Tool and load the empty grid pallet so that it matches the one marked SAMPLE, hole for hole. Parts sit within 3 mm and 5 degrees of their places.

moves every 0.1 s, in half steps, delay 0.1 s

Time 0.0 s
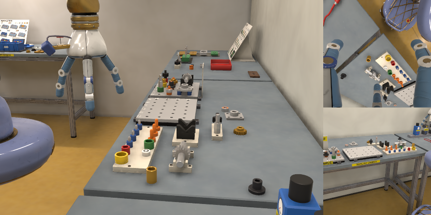C517 R457553444501600499481501598142t500418647i571541647m429541647e386464471

hold
B501503499
B504509495
B508518490
B511527486
B515535482
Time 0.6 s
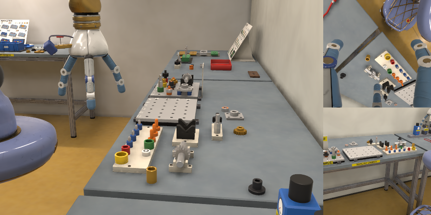C517 R458554447501600499483501599142t500418647i571541647m429541647e387464475

B518542478
B521549475
B523554472
B525558469
B527561468
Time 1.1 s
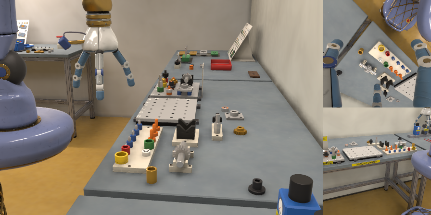C517 R462553466501600499492501600142t500418647i571541647m429541647e394464498

B528563468
B528563468
B527561468
B525558469
B524554471
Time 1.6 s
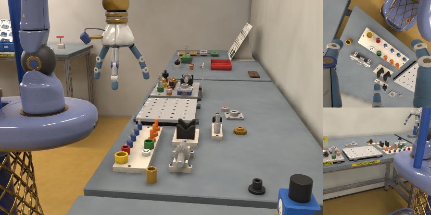C517 R470553489501600499505501600142t500418647i571541647m429541647e406464529

B521549475
B518543478
B515535482
B511527486
B507518491
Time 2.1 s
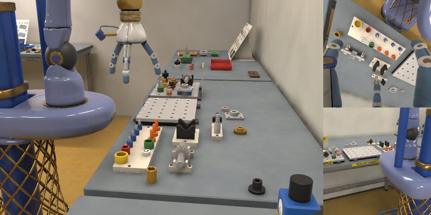C517 R477553505500600499513501599142t500418647i571541647m429541647e418464552

B504509496
hold
hold
hold
hold
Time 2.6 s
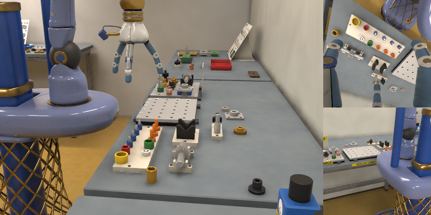C517 R478553507500600499514501599142t500418647i571541647m429541647e420464556

hold
hold
R502504507t500504500i497498500m503498500
R507510513t500509500i492495500m508495500
R511516519t500512500i490494500m510494500
R511520521t500510500i491495500m509495500
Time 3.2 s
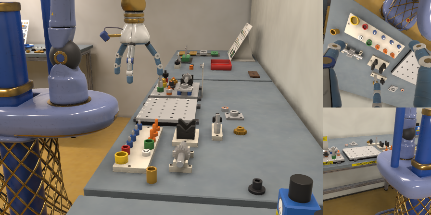C517 R479555509500600499514501599134t500425647i565537647m435537647e420464556

R512524527t500507500i491495500m509495500
R511526531t500506500i491495500m509495500
R515528532t500505500i491495500m509495500
R517532534t500506500i491495500m509495500
R517532536t500507500i491495500m509495500
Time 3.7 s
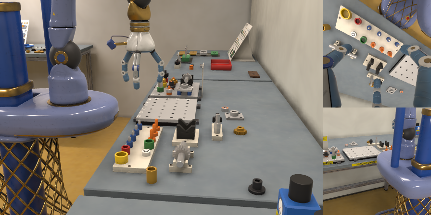C517 R483562517500600499514501599106t500436647i552530647m448530647e422464557

R514532537t500508500i490495500m510495500
R514532537t500508500i490494500m510494500
R514532537t500508500i490494500m510494500
R514532534t500508500i490494500m510494500
R514530531t500508500i490494500m510494500
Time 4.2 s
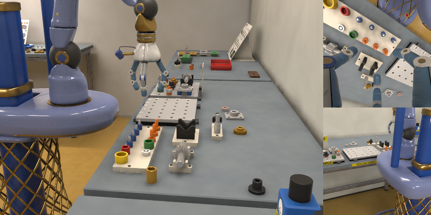C517 R487571527500600499514501599076t500448647i538522647m462522647e426465558

R513524528t500510500i495497500m505497500
R511520524t500512499i495497499m505497499
R508518519t500512500
R504514514t500508498i487493496m513493496
R503506510t500501500i499500500m501500500
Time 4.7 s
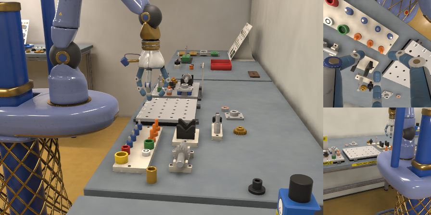C517 R490578534500600499514501599052t500464647i529517646m471517646e431466559

Rt500504499i497498499m503498499
R500500500t500501501i505503502m495503502
hold
Rt500501501i500500501m500500501
R500502500500496500500t500505500i496498500m504498500
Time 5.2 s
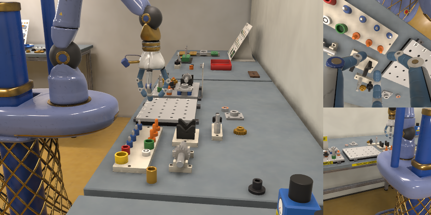C517 R490578535500600499514501599048t500467647i527516647m473516647e431466559

R502506501500490500500
R502508504500486500500t500506500i496497500m504497500
R502508504500482500500t500505500i496498500m504498500
R502510504500478500500t500508497i490494496m510494496
R502512504500476500500t500502500i499499500m501499500
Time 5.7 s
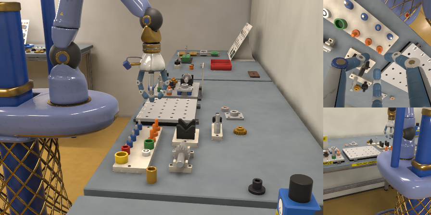C517 R491580535500600499502501600034t500475647i522513646m478513646e433466559

R503512502500474500500t500507498i492495497m508495497
R503512502500472500500t500512495i486492493m514492493
R503514502500470500500t500498501i503502502m497502502
R502514504500470500500m493504503
R501514506500470500500i511506505
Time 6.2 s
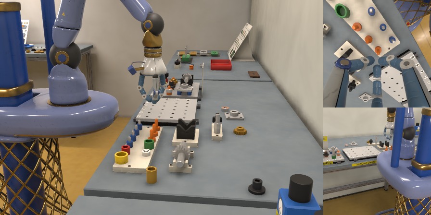C517 R491584536500600499476501597016t500482644i513507643m487507643e436467559

R501514506500470500500
R502514504501470498500
R502514504501470498500
R502514504500472500500
R503512502500476500500
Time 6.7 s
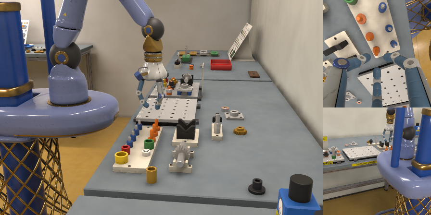C517 R492588537501600500449501586031t500476647i521512647m480512646e438468559

R502510501500478500500
R500508503498480499500
R500508503498484499500
R502506501500488500500
R500504500
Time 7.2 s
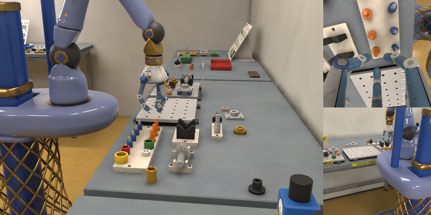C517 R492591537501600499434501575031t500476647i521512647m480512646e441468558

hold
hold
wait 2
R500504500
R500508500
R502510501
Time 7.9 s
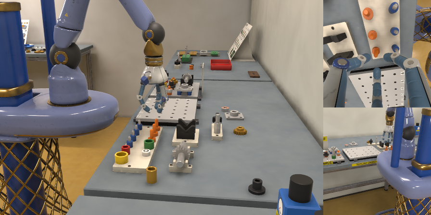C517 R492591537501600500433501575031t500476647i521512647m480512646e441469558

R502510501
R500512500
R500512500
R502512501
R503512500
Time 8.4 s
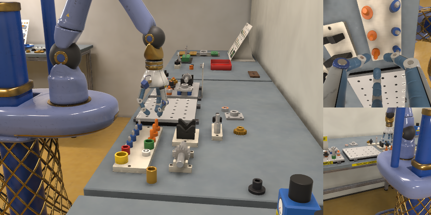C517 R492594537501600500433501575031t500476647i521512647m480512646e444470558

R503512500
R502510501
R500510503
R502512501
R502512501
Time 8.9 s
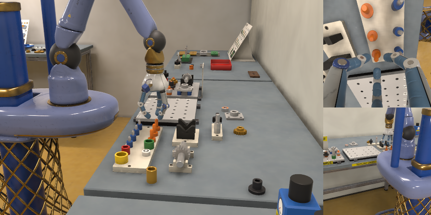C517 R493598538501600500433501575031t500476647i521512647m480512646e447471558

R500510500
R500510500
R502512501
R502512501
R500510500e510504503
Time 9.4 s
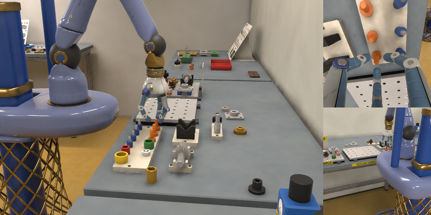C517 R493601538501600500433501575031t500476647i521512647m480512646e450472557

R500510500e510504503
R502512501e512506502
R503512500e510506500
R502510501
R502510501
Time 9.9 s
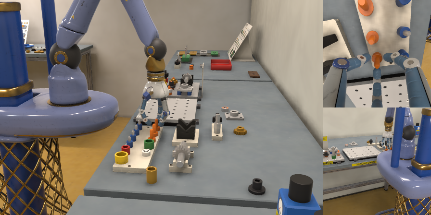C517 R494604538501600500433501575031t500476647i521512647m480512646e453474557

R502510501
R502508501
hold
hold
Rt500501500i499500500
